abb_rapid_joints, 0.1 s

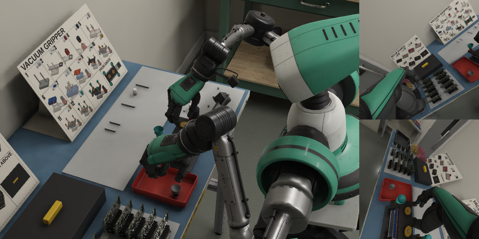R joints 106 34 -72 120 81 -75 26, 425 34 179, 11 -6 -99, 52 86 1, 35, tips 15 22 124, 24 72 125, 7 71 125, -10 40 66, -21 39 59. L joints 14 88 60 115 100 -115 25, 321 400 349, 0 0 -100, -100 0 0, 34, tips 15 -23 124, 24 -71 125, 7 -71 125, -10 -40 66, -21 -39 60. Torso joints 189. Base. Camera 28 1088 1169, 27 -70 -66, -93 -37 0
T_ROB_R: MoveAbsJ [106.0,34.5,-72.1,119.5,81.0,-75.5,26.1], vmax, fine, tool0;
T_ROB_R: g_MoveTo 34.5;
T_ROB_R: Set_thumb [14.9,22.1,124.4];
T_ROB_R: Set_index [24.0,71.9,125.0];
T_ROB_R: Set_middle [6.6,71.3,125.0];
T_ROB_R: Set_ring [-9.6,40.2,66.1];
T_ROB_R: Set_little [-21.0,38.7,59.1];
T_ROB_L: MoveAbsJ [14.5,87.6,60.4,114.6,100.0,-114.9,25.1], vmax, fine, tool0;
T_ROB_L: g_MoveTo 33.6;
T_ROB_L: Set_thumb [15.0,-22.6,124.4];
T_ROB_L: Set_index [23.6,-71.0,125.2];
T_ROB_L: Set_middle [6.5,-71.3,125.1];
T_ROB_L: Set_ring [-9.9,-40.2,65.9];
T_ROB_L: Set_little [-21.0,-39.1,60.0];
Set_torso [188.7];
Set_base [0.0,0.0,0.0];

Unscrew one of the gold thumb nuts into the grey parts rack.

T_ROB_R: MoveAbsJ [103.3,41.8,-70.9,121.6,83.7,-73.7,16.0], vmax, fine, tool0;
T_ROB_R: Set_thumb [15.0,21.9,124.4];
T_ROB_R: Set_index [24.0,71.4,125.0];
T_ROB_R: Set_middle [6.6,71.2,125.0];
T_ROB_R: Set_ring [-9.8,40.4,65.4];
T_ROB_R: Set_little [-20.8,38.7,59.1];
T_ROB_L: MoveAbsJ [14.3,87.4,60.3,114.9,99.8,-114.9,25.0], vmax, fine, tool0;
T_ROB_L: g_MoveTo 33.4;
T_ROB_L: Set_thumb [15.1,-22.4,124.4];
T_ROB_L: Set_index [23.8,-70.9,125.7];
T_ROB_L: Set_middle [6.6,-71.2,125.4];
T_ROB_L: Set_ring [-10.8,-40.4,66.3];
T_ROB_L: Set_little [-20.7,-39.1,60.0];
Set_torso [190.2];
Set_base [0.0,0.1,0.0];
